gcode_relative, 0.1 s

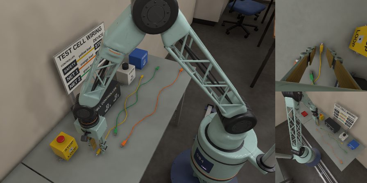R 615 -317 40, -1 0 -100, 59 -81 0, 44. Base. Camera 704 252 977, -37 -61 -70, -85 53 -2

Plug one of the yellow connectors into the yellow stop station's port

G91 G1 X0.0 Y0.2 Z-2.8 A0.0 B0.0 C0.0 S26.2
